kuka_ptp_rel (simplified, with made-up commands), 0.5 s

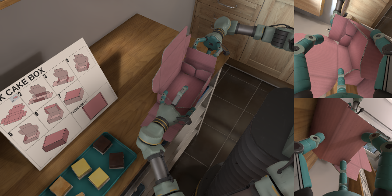R joints 57 47 -59 67 -57 94 60, 533 -187 957, -7 99 -12, -1 12 99, 87, tips 0 -52 147, 44 26 147, -44 26 146. L joints 37 43 -40 97 -64 63 141, 484 80 955, 6 -100 -6, -80 -1 -60, 118, tips 0 70 149, 46 -27 146, -64 -45 148. Torso joints 326. Base. Camera 246 633 1686, 37 -50 -78, -80 -61 1

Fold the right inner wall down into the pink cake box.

R: PTP_REL {A1 0.90, A2 -0.29, A3 -0.44, A4 6.07, A5 -0.92, A6 -7.03, A7 7.24}
R: GRIP(87.1)
L: GRIP(122.9)
